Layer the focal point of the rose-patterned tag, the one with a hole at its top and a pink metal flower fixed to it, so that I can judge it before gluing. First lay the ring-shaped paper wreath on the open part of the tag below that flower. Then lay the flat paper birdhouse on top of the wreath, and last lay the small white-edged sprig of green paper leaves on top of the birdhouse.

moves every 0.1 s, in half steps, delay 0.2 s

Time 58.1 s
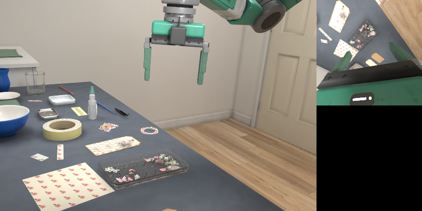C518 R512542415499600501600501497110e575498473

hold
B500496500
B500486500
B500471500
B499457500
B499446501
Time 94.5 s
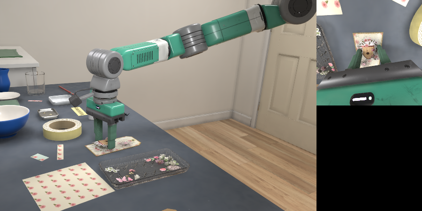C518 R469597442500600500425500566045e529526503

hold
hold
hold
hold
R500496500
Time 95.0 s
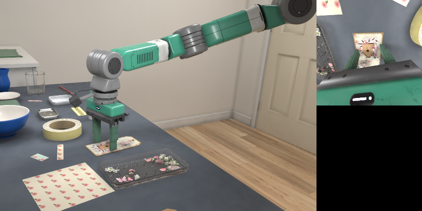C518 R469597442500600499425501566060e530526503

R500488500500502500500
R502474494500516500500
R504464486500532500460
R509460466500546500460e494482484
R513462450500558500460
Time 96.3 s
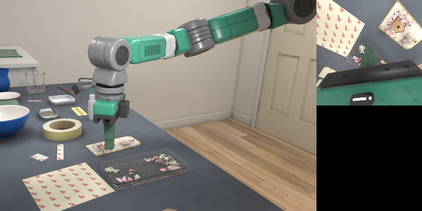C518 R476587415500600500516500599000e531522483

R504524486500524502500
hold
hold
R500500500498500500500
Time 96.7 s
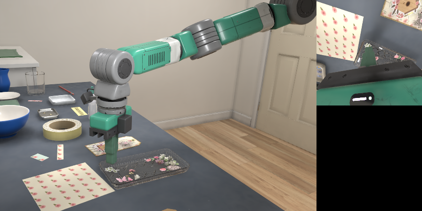C518 R478592410500600500540500592000e534522474

hold
hold
hold
R500504498
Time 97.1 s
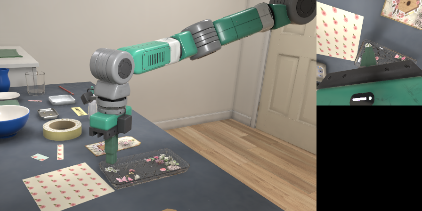C518 R478592410500600500540500592000e534522475

R500508494502498500500
R500516494
R500522496
R500520502
R500512500
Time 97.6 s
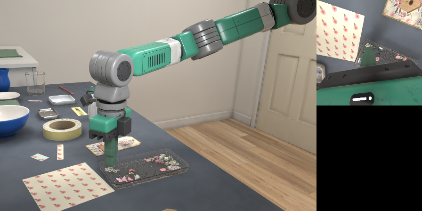C518 R478594409500600500539500592000e535522472

R500506498
hold
hold
hold
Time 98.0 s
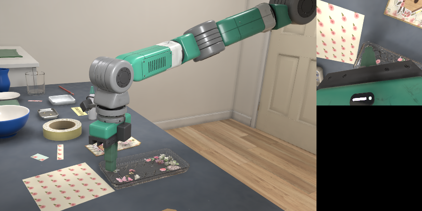C518 R478597409500600500539500592000e536523471

R506502500
R512502500
R516502498
R518502498
R516502498
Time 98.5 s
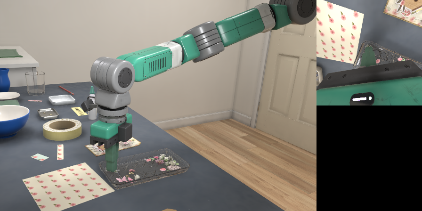C518 R479597409500600500539500592000e536524472

R516502498
R516502498
R516504498
R516502498
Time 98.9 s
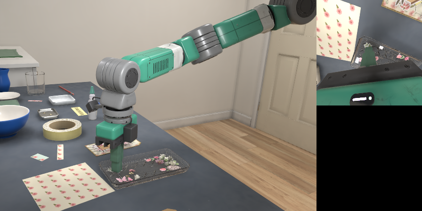C518 R482597408500600500539500592000e536526475

R516502496
R512504498
R504502500
hold
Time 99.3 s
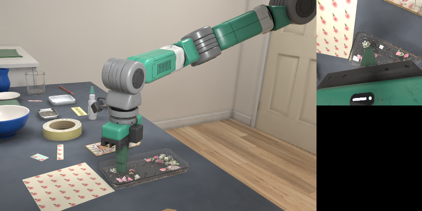C518 R485597408500600500539500592000e535527477

hold
R502498500
R500492502500502498527
R492484504
R482480504
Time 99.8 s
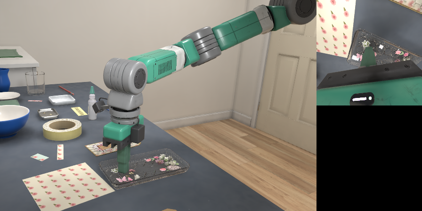C518 R486597408500600500539500592001e535528478

R478484506
R480492506
R488498504
hold
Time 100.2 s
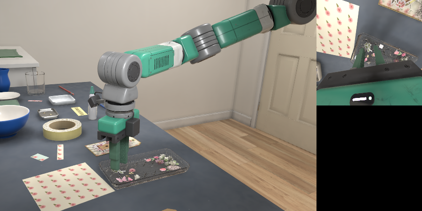C518 R482593409501600500540500592027e535525477

hold
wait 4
R500504500498498500500
R498508498498498502500
R498514498
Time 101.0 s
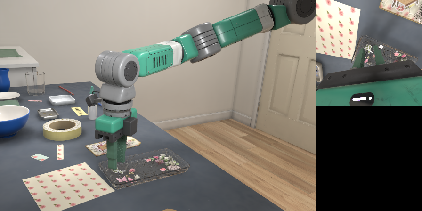C518 R481593409500600500540499592027e535525476

R500518498
R502518500
R500514500
hold
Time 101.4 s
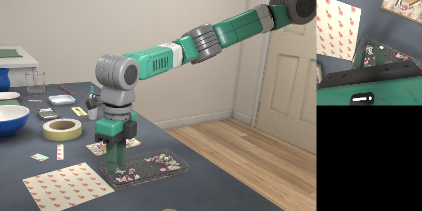C518 R481595408500600499539501592027e535526476

hold
R500506500
hold
R500506500500500500497
R500506500500500500496
R500506500500500500509
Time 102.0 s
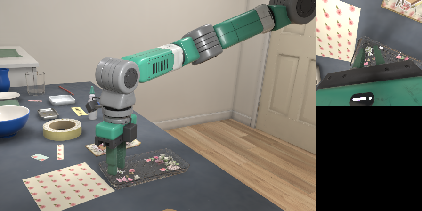C518 R481597408500600500539500592027e536526475

R500506502500500500497
R502506502500500500497
R502506502500500500497
hold
